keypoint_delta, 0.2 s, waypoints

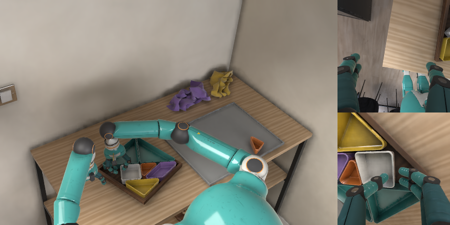R -115 1403 1240, 19 98 2, -97 19 -15, 20, tips 0 -19 145, 12 18 146, -12 18 146. L -211 1259 990, 0 100 0, 70 0 71, 126, tips 0 75 145, 12 -74 147, -12 -74 147. Base. Camera 1469, 5 65 76, 100 -7 0

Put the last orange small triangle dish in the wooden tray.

R502481502504500500495501499t500501500i500501500m500499500 L500500500 B500500500
